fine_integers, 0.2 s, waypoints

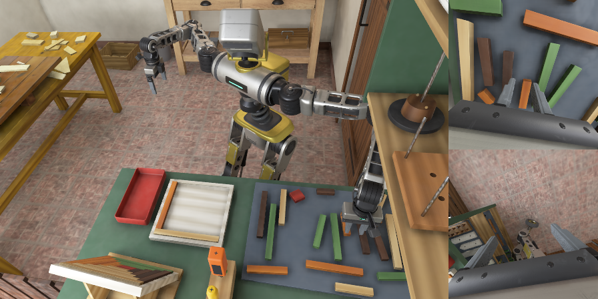R 198 -453 174, 0 0 -100, -87 -50 0, 110. L 204 617 69, 1 0 -100, 57 -82 1, 34. Base. Camera 828 750 1049, -44 -53 -72, -71 70 -8
19829,-45267,17445,27185,-15722,-36,11000,20376,61749,6857,29972,9314,132,3379,0,0,0

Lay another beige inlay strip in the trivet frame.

19812,-45222,17466,27242,-15563,-40,11000,17784,65863,6757,29961,9460,-97,3380,-1,3,0
